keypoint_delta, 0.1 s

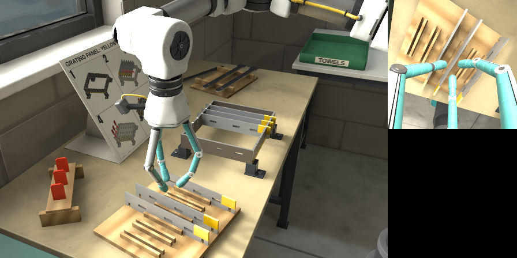R -47 467 606, 1 100 1, 55 -1 84, 23, tips 0 -18 199, 16 9 200, -16 9 199. Base. Camera 569, 0 49 87, 100 0 0

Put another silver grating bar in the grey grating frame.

R491513480496500496501501504t500500501i500500500m500500500 B500500500
